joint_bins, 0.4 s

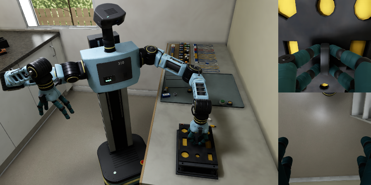R joints 149 84 -115 124 114 -113 -11, 329 -334 319, 0 0 -100, 57 82 0, 112, tips 19 -66 131, 19 66 131, -19 66 131, -19 -66 131. L joints 69 43 -67 77 -107 94 90, 558 272 91, 0 -1 -100, 50 86 0, 7, tips 18 12 130, 19 -11 131, -19 -11 130, -19 12 130. Torso joints 678. Base. Camera 1100 -206 881, -77 27 -58, 36 93 -5

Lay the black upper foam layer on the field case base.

128 128 128 128 128 128 128 255 128 128 128 128 128 128 128 128 128 128 128 128 127 128 128 127 128 127 127 0 128 128 128 128 128 128 128 128 128 128 128 128 128 128 128 128
